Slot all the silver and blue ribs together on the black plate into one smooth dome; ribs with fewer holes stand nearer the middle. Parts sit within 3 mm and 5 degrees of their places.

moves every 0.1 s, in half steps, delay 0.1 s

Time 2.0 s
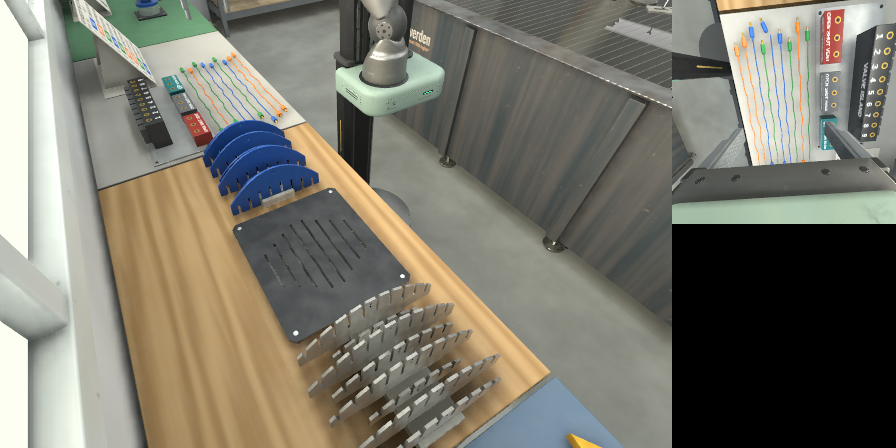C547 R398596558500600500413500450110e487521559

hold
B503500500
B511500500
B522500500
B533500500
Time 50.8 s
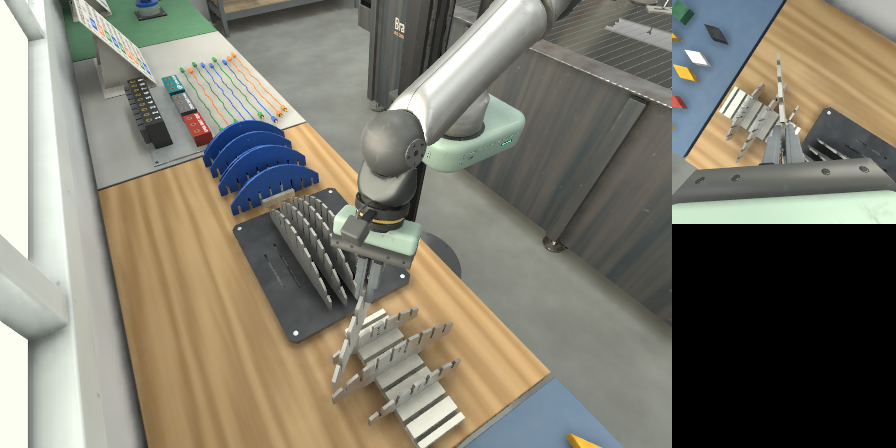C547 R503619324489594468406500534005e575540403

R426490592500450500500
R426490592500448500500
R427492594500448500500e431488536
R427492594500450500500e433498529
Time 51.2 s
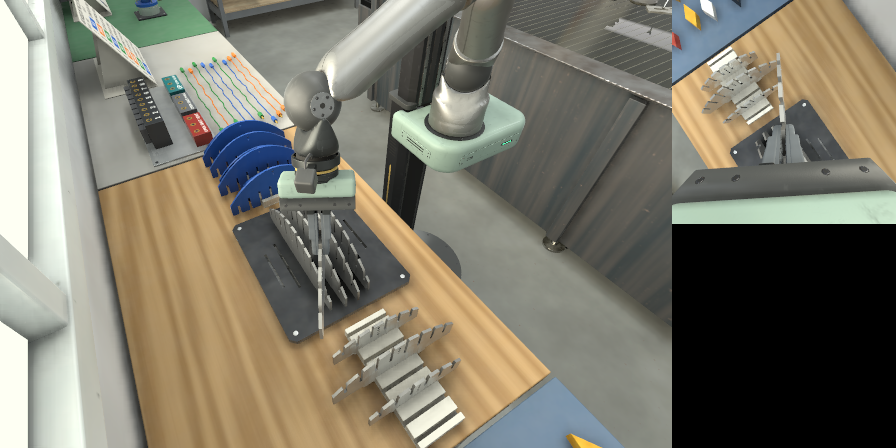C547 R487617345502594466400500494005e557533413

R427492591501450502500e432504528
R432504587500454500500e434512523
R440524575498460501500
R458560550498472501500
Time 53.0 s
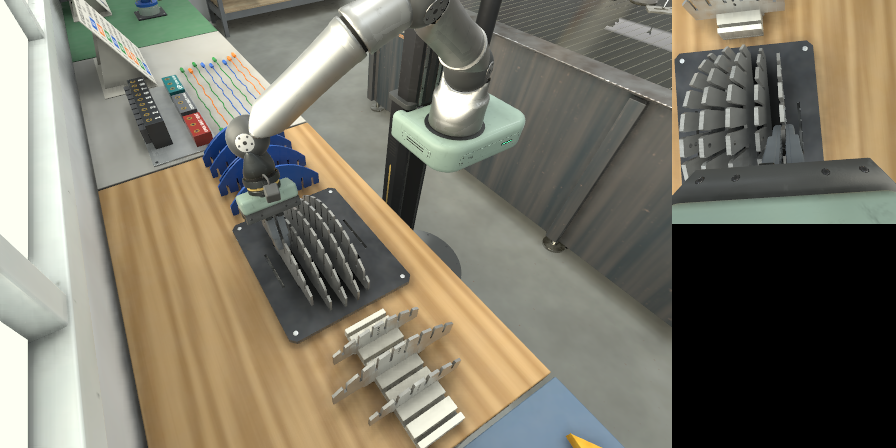C547 R467648370517594470413500450005e529546415

R500516500
R501510502
hold
hold
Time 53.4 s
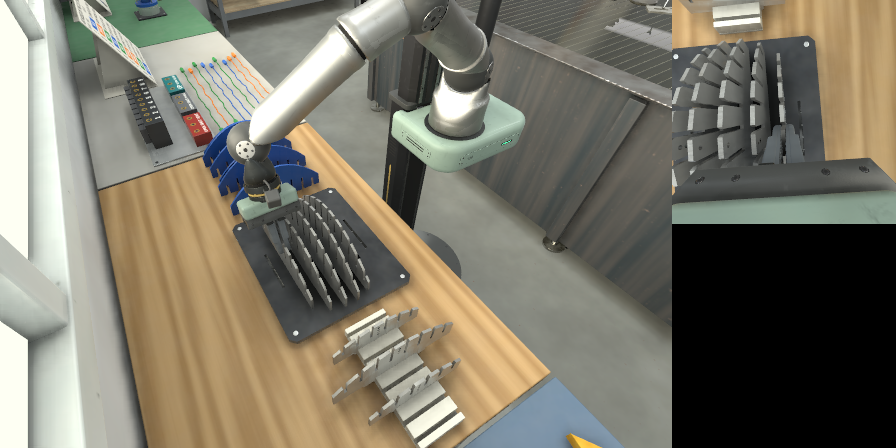C547 R467651370517594470414500449005e528548414

R500502500500500500511
hold
hold
hold
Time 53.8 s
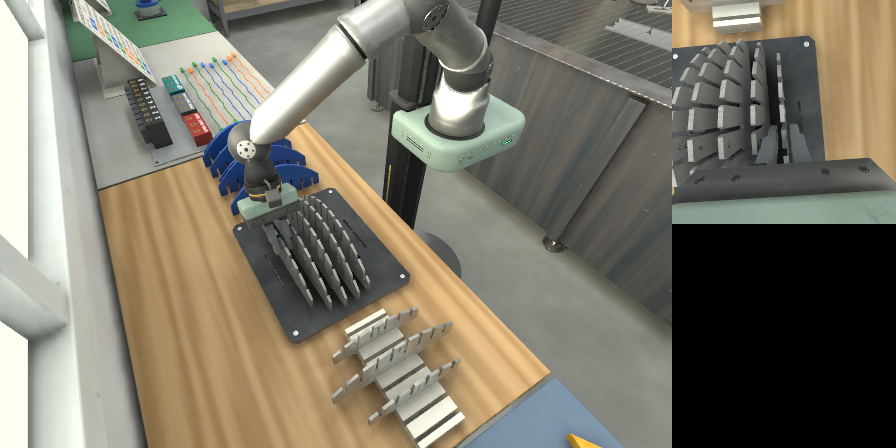C547 R467651370517594470414500449016e528547414

R500496500
R500480500
R502460499
R506436495502504499500
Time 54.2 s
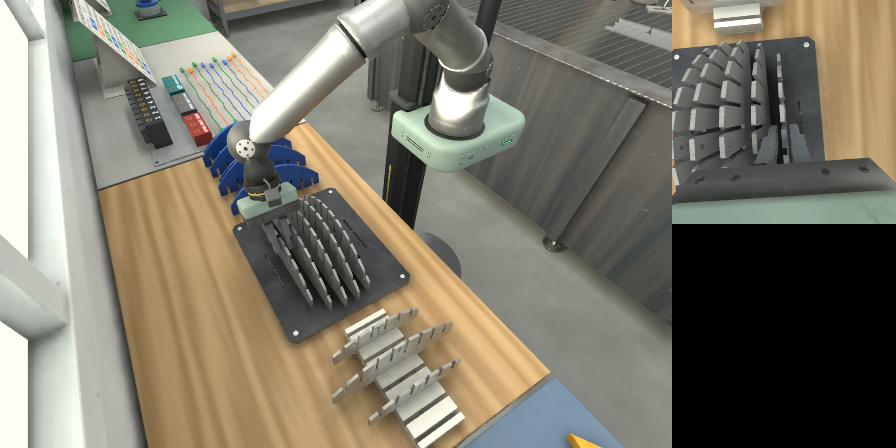C547 R467649370517594470414500449016e529547415

R513420487504510499500
R530438467507526499500
R548468448510542497500
R559492436512550495500
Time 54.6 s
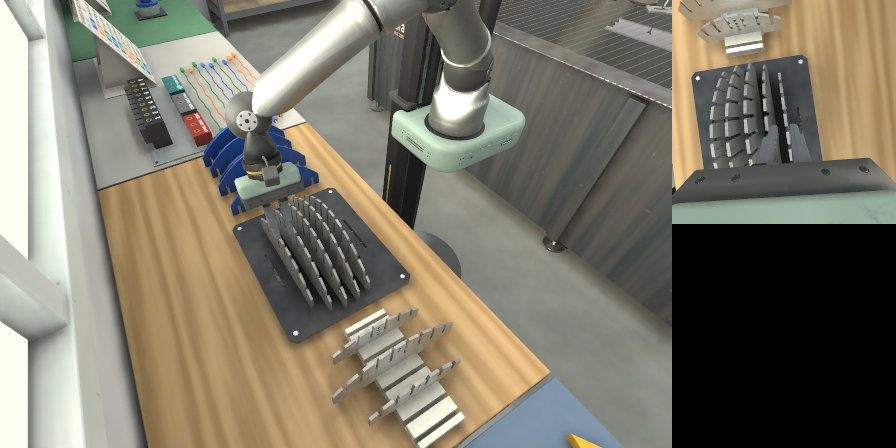C547 R470635366515595471409501459016e536540416

R561502432513552497500e568504457
R562506431513554497500e570514453
R565508431513554497500e567520455
R565508434513554497500e564526458
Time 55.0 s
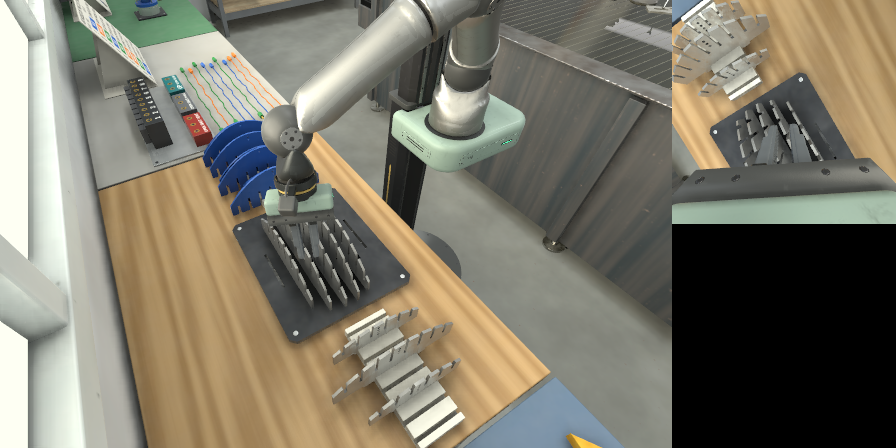C547 R484634352506597476400506498016e551540407

R565508431512556495500e561532458
R565508431513556494500
R565508434515554496500
R566508435513554497500
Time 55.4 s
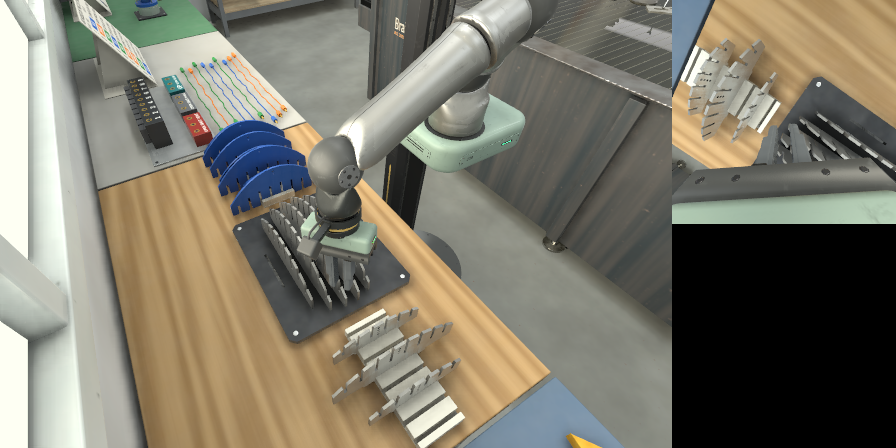C547 R498636336501599485409507540016e565547398

R565508434513554497500
R563508435512554495500
R560508440510550497500
R544504456509538498500
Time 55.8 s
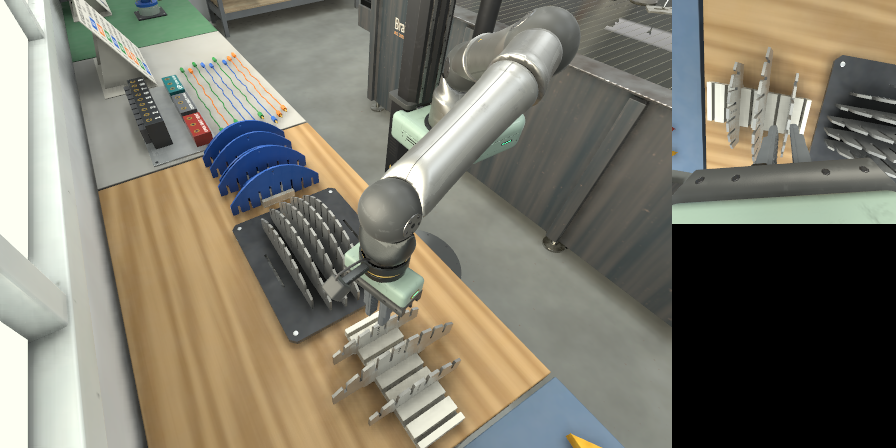C547 R513637322499600495433503574016e573559390

R528504471506524498500
R513502487
hold
hold
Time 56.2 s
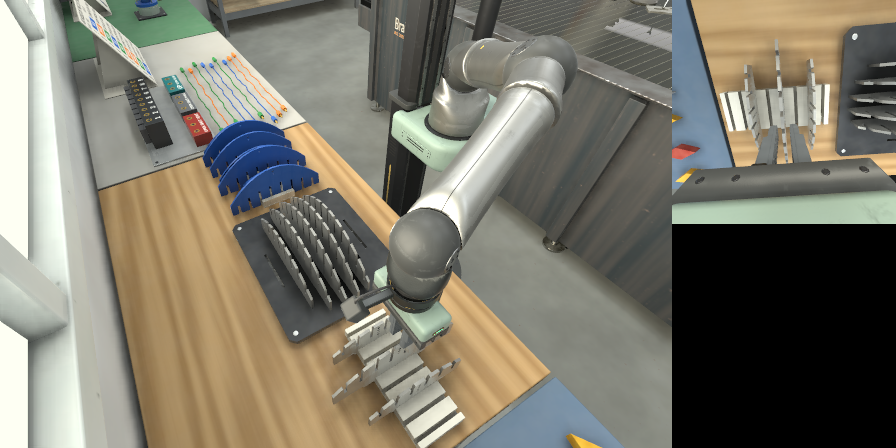C547 R520638315500600500449499586016e573565387

hold
R499512498
R499526498500502500500e504516492
R499542498e505524491
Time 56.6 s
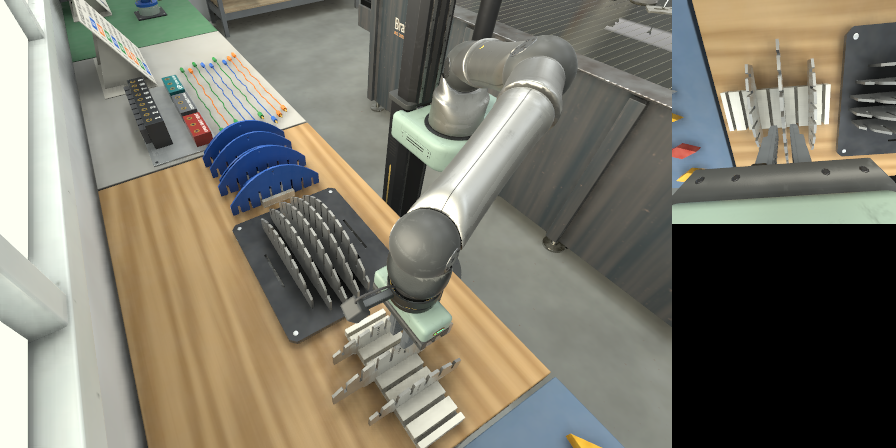C547 R520639315500600500449500586016e573566387

R500554497
R499546498
R500530500
R501514502
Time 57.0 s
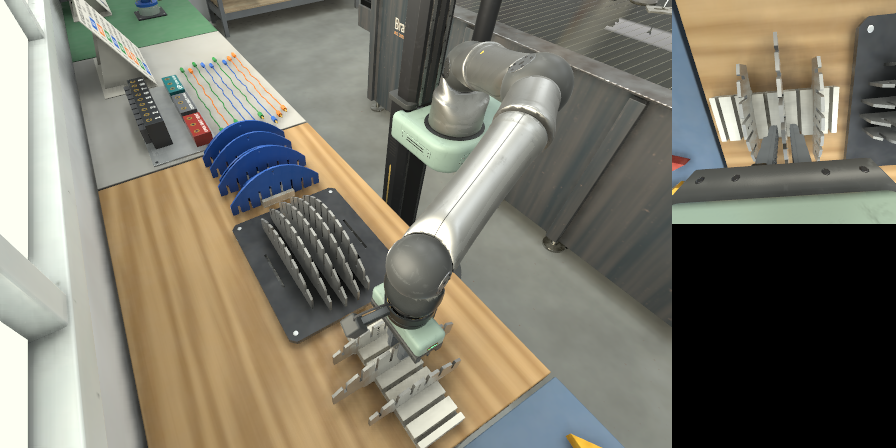C547 R520649315500600500450500586016e574571385

R500506500500500500484
hold
hold
hold
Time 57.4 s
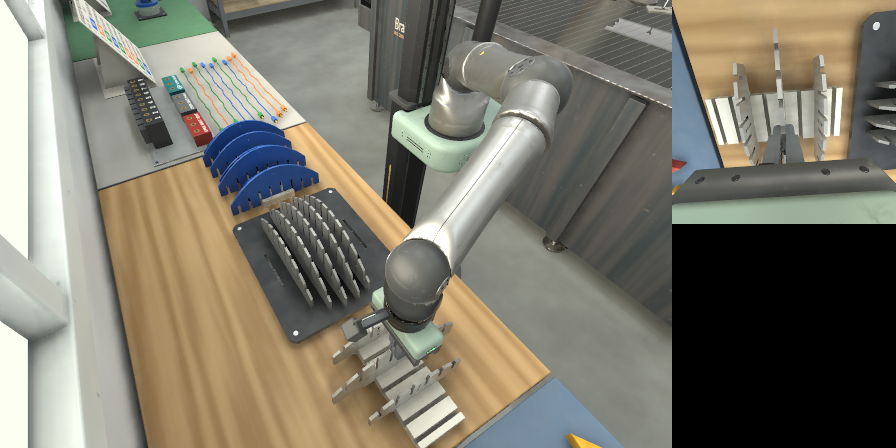C547 R520651315500600500450500586005e574572384

R500498500
R500486500
R500468500
R500438500
R498410501500498500500
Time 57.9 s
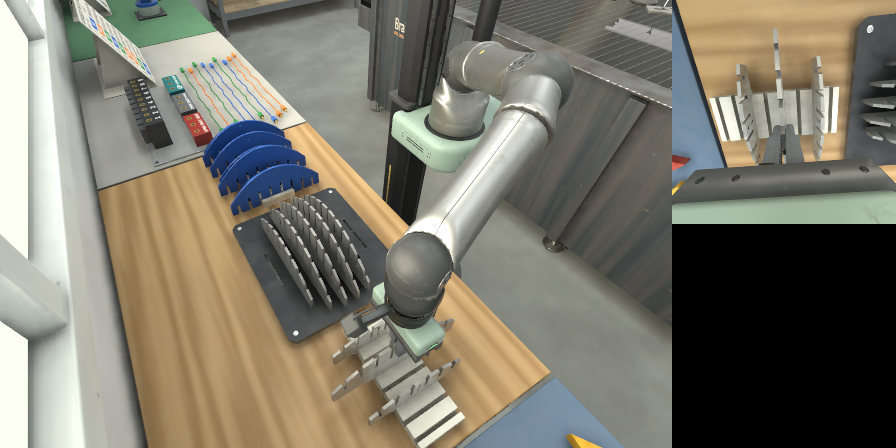C547 R520646315500600500450500587005e574570385

R496394511500492500500
R493396524500486500500e503448523
R487422550500472500500e514440530
R481454575500456500500e519432536
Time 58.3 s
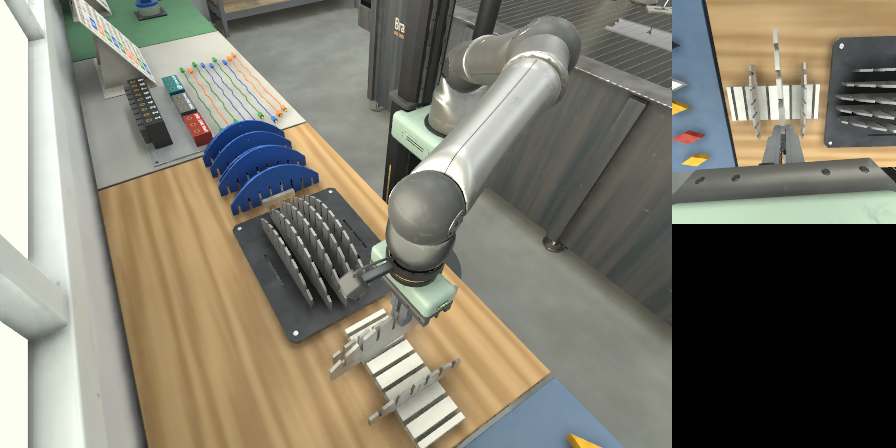C547 R519624318500600500442500582005e573560389

R476476587500448500500
R476486590500446500500
R474490591502446499500
R475490593503446500500
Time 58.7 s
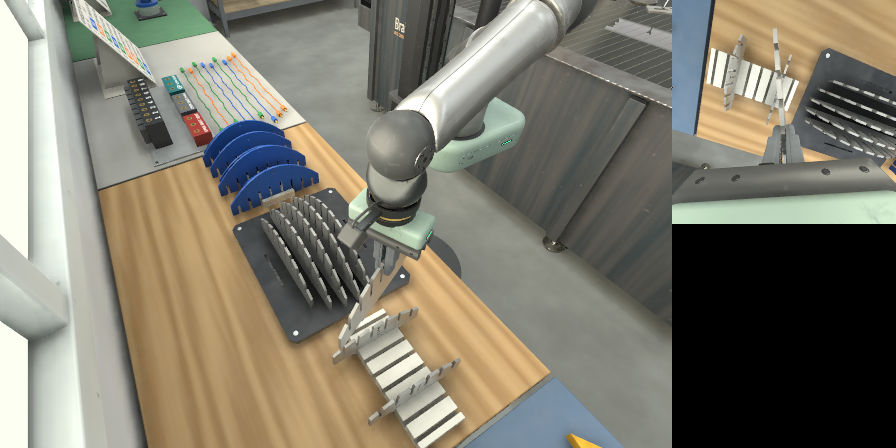C547 R513620338500600499415500552005e577544399

R474492591501446502500
R474492591500446500500
R474490591500446500500e489454553
R474490591500446500500
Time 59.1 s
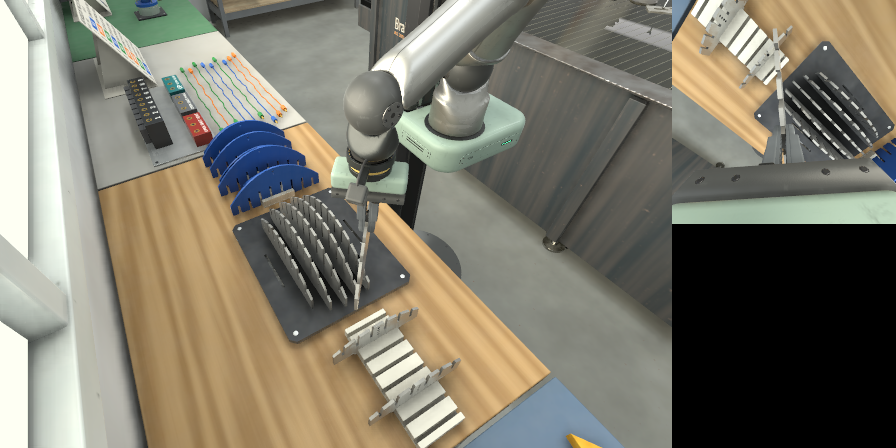C547 R507618358500600500401500513005e574532411

R476490590500446500500
R474492591500446500500
R476500587501448502500
R480516579501452502500
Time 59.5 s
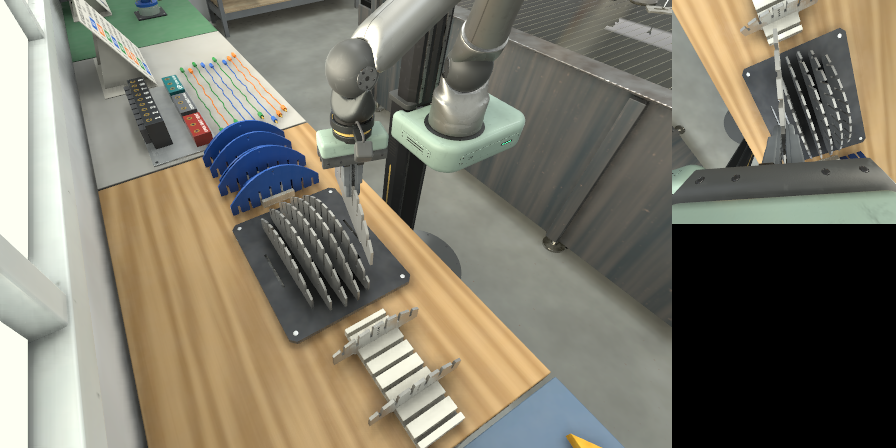C547 R501617379500600499404500471005e570522424

R485552557500466500500
R490586535500480500500
R496606514e475532451
R498604504500498500500e474540444
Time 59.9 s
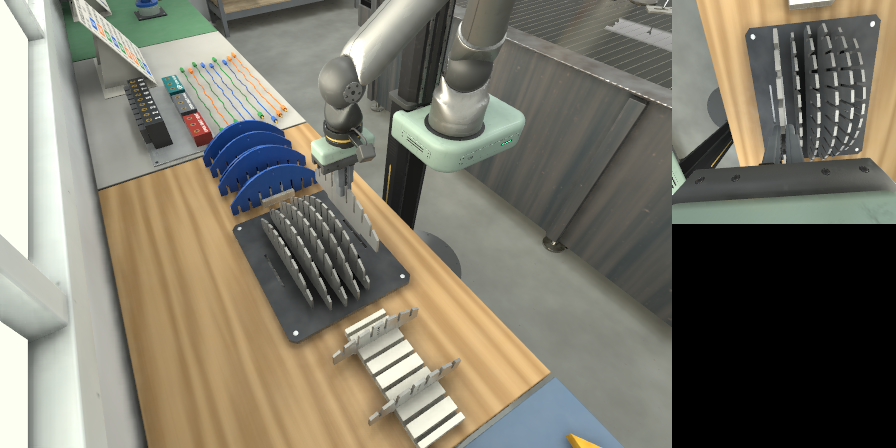C547 R498628389500600500413500450005e565521427

R501580502
R500550500
R501522502
hold
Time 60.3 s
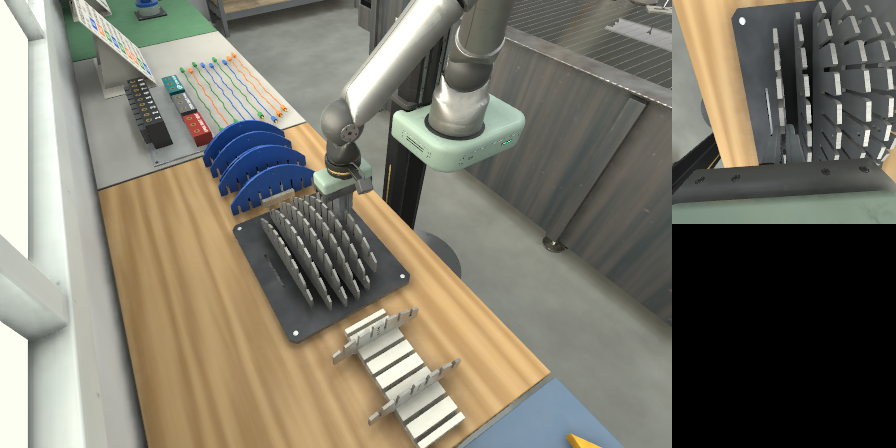C547 R498646390500600500414500449005e560528418

hold
hold
R499504498
R499512498
